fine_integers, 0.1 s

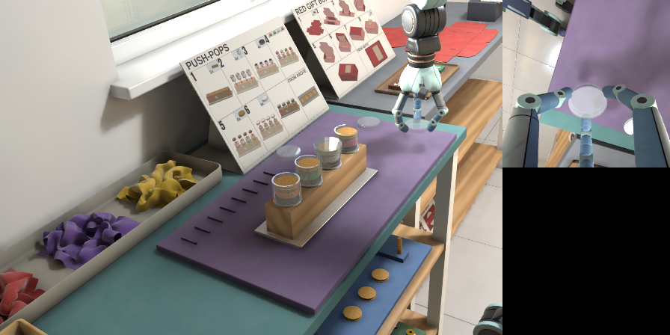R 328 -193 64, 0 -1 -100, 100 -10 0, 51, tips 0 -31 146, 30 18 146, -30 17 146. Base. Camera -99 985 651, 55 -68 -48, -81 -58 -10
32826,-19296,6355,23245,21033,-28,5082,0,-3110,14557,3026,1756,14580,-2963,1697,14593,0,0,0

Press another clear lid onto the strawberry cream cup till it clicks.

33988,-15240,8990,23274,21066,-10,3585,0,-686,13470,-257,-157,12838,328,-166,12845,1,0,0
